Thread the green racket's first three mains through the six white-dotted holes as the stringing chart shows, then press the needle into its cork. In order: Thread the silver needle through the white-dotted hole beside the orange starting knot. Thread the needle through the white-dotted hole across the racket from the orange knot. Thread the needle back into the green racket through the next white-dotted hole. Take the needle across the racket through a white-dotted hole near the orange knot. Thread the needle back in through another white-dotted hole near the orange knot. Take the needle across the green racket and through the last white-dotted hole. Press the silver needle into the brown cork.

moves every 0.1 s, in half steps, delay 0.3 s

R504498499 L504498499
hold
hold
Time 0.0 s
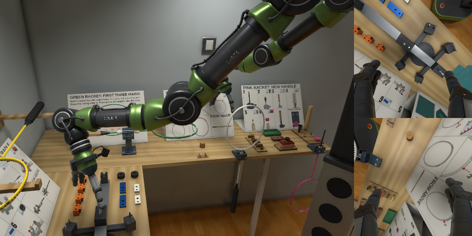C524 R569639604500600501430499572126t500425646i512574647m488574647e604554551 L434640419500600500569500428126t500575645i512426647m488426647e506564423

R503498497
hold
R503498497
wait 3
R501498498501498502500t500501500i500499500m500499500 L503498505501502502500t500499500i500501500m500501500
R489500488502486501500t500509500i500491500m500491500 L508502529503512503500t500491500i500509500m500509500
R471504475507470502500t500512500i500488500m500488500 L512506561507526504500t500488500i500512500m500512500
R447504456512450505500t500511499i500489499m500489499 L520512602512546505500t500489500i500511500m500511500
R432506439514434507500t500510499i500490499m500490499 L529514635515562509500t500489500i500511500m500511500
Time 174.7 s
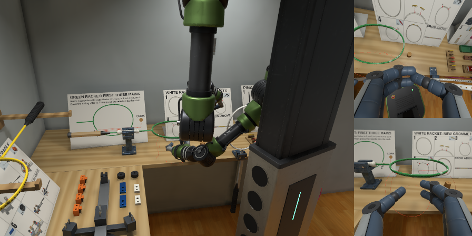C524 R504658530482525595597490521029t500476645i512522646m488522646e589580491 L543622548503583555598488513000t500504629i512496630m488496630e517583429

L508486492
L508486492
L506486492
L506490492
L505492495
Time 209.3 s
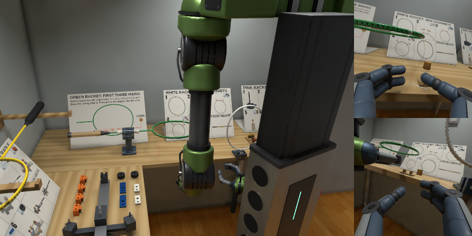C524 R564694528444486582581469550029t500476645i512522646m488522646e642620516 L527681545491498600599494509027t500523630i512479631m488479631e519624425

R510440497500504525500
hold
R503486497
hold
hold
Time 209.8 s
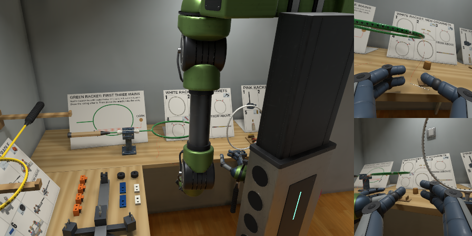C524 R566672529456473585589498545029t500476645i512522646m488522646e648617518 L527681545491498600599494509027t500523630i512479631m488479631e519624425

hold
hold
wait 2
R498500499
hold
hold
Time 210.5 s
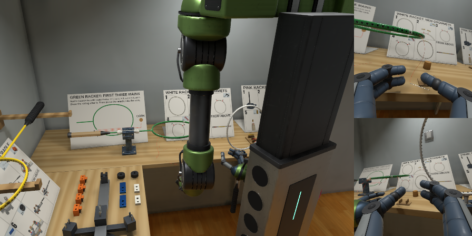C524 R566671529457471586589500545029t500476645i512522646m488522646e647617519 L527681545491498600599494509027t500523630i512479631m488479631e519624425

hold
hold
L501500502t500499500i500501500m500501500
L502500506t500495497i500504498m500504498
L504500509499500502500t500497500i500504500m500504500
L505500513t500496498i500503499m500503499
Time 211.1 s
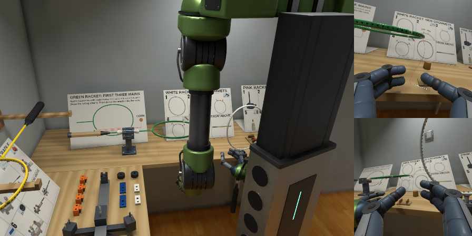C524 R566671529457471586589500545029t500476645i512522646m488522646e648617519 L527681545491498600599494509027t500522630i512479631m488479631e519624425

L505500513t500491495i500507497m500507497
L505500513499500502500t500499500i500501500m500501500
L505500513t500496499i500504499m500504499
L505500513499500504500t500504504i500498502m500498502
L506500515
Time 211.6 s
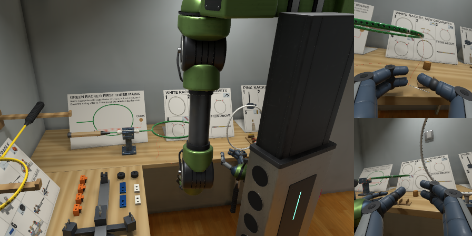C524 R566671529457471586589500545029t500476645i512522646m488522646e648617519 L528681547491498600599495509012t500514626i512485629m488485629e519625427

L504500514499500504500
L504500514
L504500514497500503500
L504500515
L504500515499500502500
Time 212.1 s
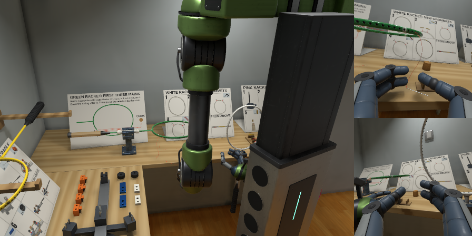C524 R566671529457471586589500545029t500476645i512522646m488522646e648617519 L529681550491499600600498509017t500518630i512484630m488484630e518625429

L504500515
L504500515499500502500
L502500516
L502500516
L500500515
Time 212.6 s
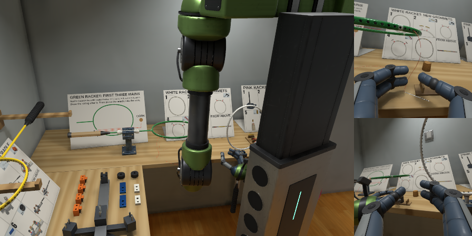C524 R566671529457471586589500545029t500476645i512522646m488522646e648617519 L530681553491500600600499509017t500518630i512484630m488484630e518625431

L500498515
L498498515
L498498515
L499498513
L499500513
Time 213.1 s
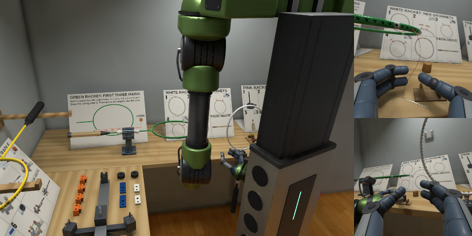C524 R566671529457471586589500545029t500476645i512522646m488522646e648617519 L530681557491501600600500509017t500518630i512484630m488484630e518626434

L499500511
hold
hold
hold
hold
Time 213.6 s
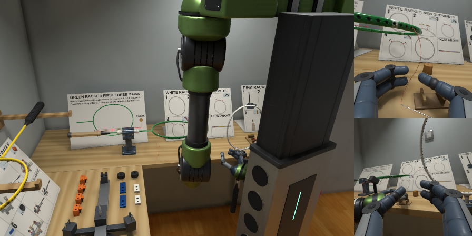C524 R566671529457471586589500545029t500476645i512522646m488522646e648617519 L530681559491501600600500509017t500518630i512484630m488484630e518626436

L501498502t500495500i500505500m500505500
L501498504
Lt500495500i500505500m500505500
Lt500495500i500505500m500505500
L500500500t500495500i500505500m500505500
Lt500495500i500505500m500505500
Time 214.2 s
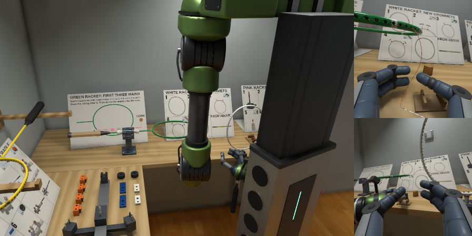C524 R566671529457471586589500545029t500476645i512522646m488522646e648617519 L530681560491501600600500509011t500515630i512487631m488487630e518626437

Lt500495500i500505500m500505500
Lt500495500i500505500m500505500
Lt500495500i500505500m500505500
Li500503500m500503500
Lt500497498i500502499m500502499
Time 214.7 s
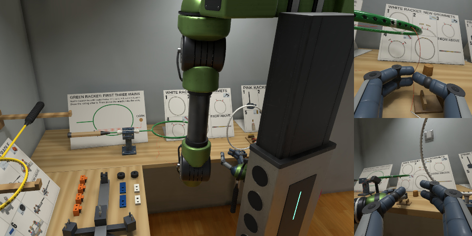C524 R566671529457471586589500545029t500476645i512522646m488522646e648617519 L530681561491501600600500509000t500507630i512494631m488494631e518626437

Lt500496497i500503498m500503498
hold
hold
hold
L499492496
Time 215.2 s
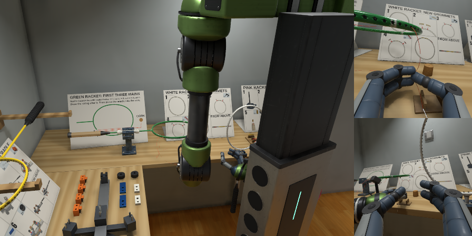C524 R566671529457471586589500545029t500476645i512522646m488522646e648617519 L530681561491501600600500509000t500505630i512496631m488496631e518626438

L497486495
L496480491
L494478491
L496478491
L497480488
L497480488
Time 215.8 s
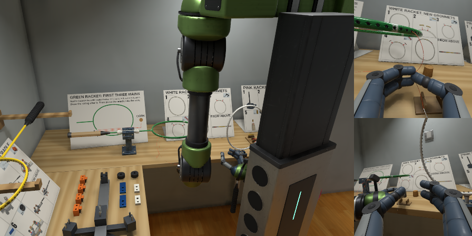C524 R566671529457471586589500545029t500476645i512522646m488522646e648617519 L529679560491501600600500509000t500505630i512496631m488496631e518626436

L497480488
L497480488
L497480488
L497482488
L496482486
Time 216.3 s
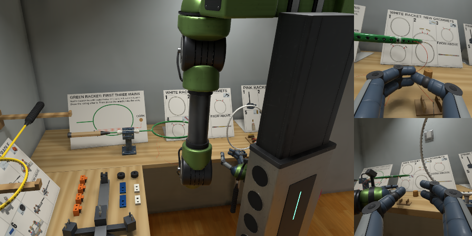C524 R566671529457471586589500545029t500476645i512522646m488522646e648617519 L529675558491501600600500509000t500505630i512496631m488496631e518625431

L498484486
L500482485
L500480485
L500480485
L498480486
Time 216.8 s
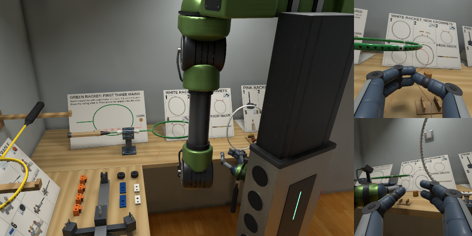C524 R566671529457471586589500545029t500476645i512522646m488522646e648617519 L528672556491501600600500509000t500505630i512496631m488496631e519625427

L499482488
L499482488
L501484487
L501482489
L502482491
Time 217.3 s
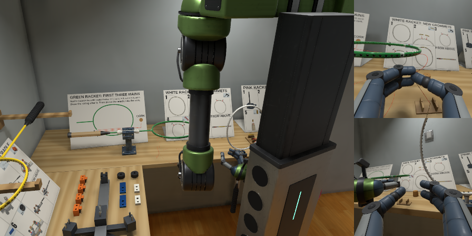C524 R566671529457471586589500545029t500476645i512522646m488522646e648617519 L528669554491501600600500509000t500505630i512496631m488496631e519624423

L500482492
L498484492
L500484492
L500486494
L503486495
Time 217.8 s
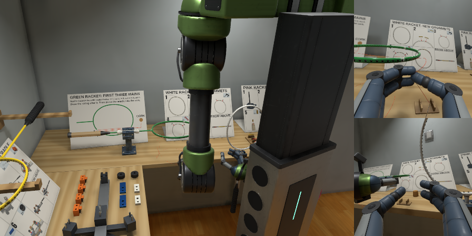C524 R566671529457471586589500545029t500476645i512522646m488522646e648617519 L528666552491501600600500509000t500505630i512496631m488496631e519623420

L503488495
hold
hold
hold
L499498498
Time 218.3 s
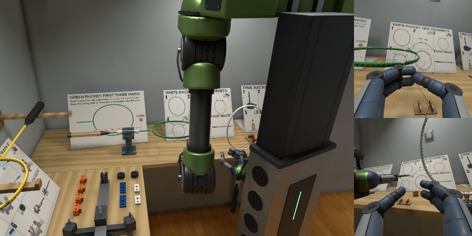C524 R566671529457471586589500545029t500476645i512522646m488522646e648617519 L529663551491501600600500509000t500505630i512496631m488496631e519623418

hold
hold
hold
L499500498503498505500
L500500500506498509500
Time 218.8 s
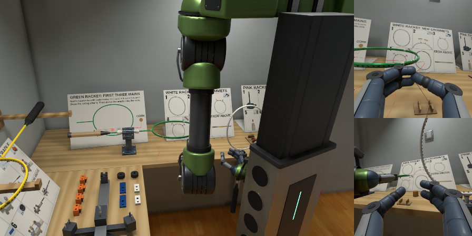C524 R566671529457471586589500545029t500476645i512522646m488522646e648617519 L529662551491501600600500509000t500505630i512496631m488496631e519623417

L500500500512498515500
L498500501515498519500
L498500499516496523500
L499500498517496525500
L499500498517496525500
L500498500519496524500
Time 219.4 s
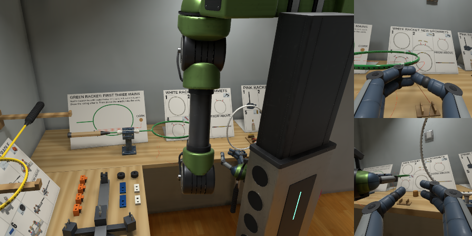C524 R566671529457471586589500545029t500476645i512522646m488522646e648617519 L529662551490495599599506510000t500505630i512496631m488496631e519623418

L500500500519496524500
L500498500519496524500
L499500498517496525500
L500498500517496525500
L498498501517496527500
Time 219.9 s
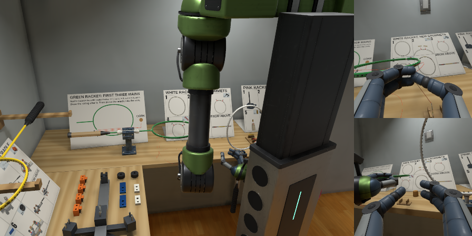C524 R566671529457471586589500545029t500476645i512522646m488522646e648617519 L528662551489482598597520514000t500505630i512496631m488496631e518623421

L498498499517496527500
L498498499517496525500
L498500499517498525500
L498498499516498521500
L498500499513498517500
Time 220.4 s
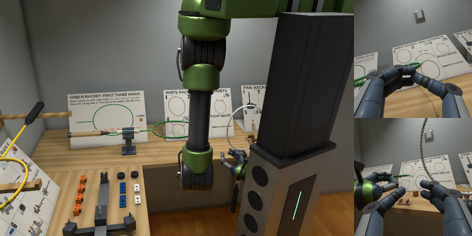C524 R566671529457471586589500545029t500476645i512522646m488522646e648617519 L528661551491469595592535520000t500505630i512496631m488496631e518624424

L499500498509498510500
hold
hold
hold
hold
